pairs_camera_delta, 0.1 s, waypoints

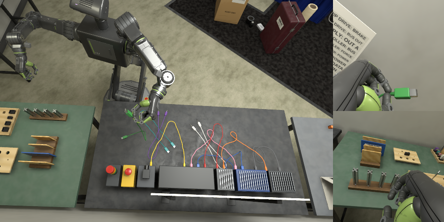R -807 -213 1165, 30 51 81, -35 85 -40, 4, tips 17 33 106, 18 61 108, 6 44 74, -10 40 66, -21 39 59. L -139 29 762, -91 42 -2, -40 -85 35, 0, tips 13 -39 106, 19 -51 108, 7 -45 63, -10 -43 56, -21 -41 51. Base. Camera 1258, 6 -40 -92

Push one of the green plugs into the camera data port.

R: position x=-1 y=+2 z=+0 rotation rx=-0.2 ry=-0.1 rz=-0.1 thumb thumb_x=+0 thumb_y=+0 thumb_z=+0 index index_x=+0 index_y=+0 index_z=+0 middle middle_x=+0 middle_y=+0 middle_z=+0 ring ring_x=+0 ring_y=+0 ring_z=+0 little little_x=+0 little_y=+0 little_z=+0 | L: position x=+27 y=+37 z=-7 rotation rx=-1.2 ry=-3.8 rz=-2.3 thumb thumb_x=+5 thumb_y=-10 thumb_z=-5 index index_x=+2 index_y=+9 index_z=-7 middle middle_x=+0 middle_y=+0 middle_z=+1 ring ring_x=+0 ring_y=+0 ring_z=+0 little little_x=+0 little_y=+0 little_z=+0 | base forward=+0 left=-1 turn_left=+0.0
